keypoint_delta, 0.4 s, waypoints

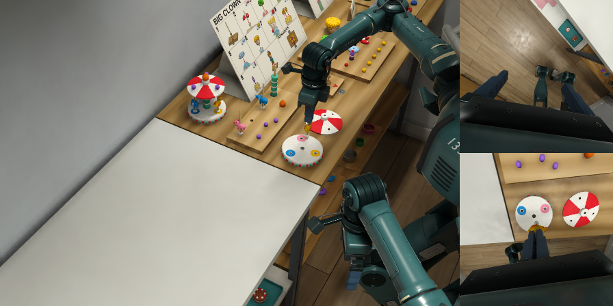R 213 1120 1262, -1 100 0, 39 0 92, 4. L 233 1018 708, 0 100 0, 4 0 100, 110. Base. Camera 1261, -1 71 71, 100 1 0

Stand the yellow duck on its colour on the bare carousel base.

R524526477503500506504500495 L500500500 B500500500
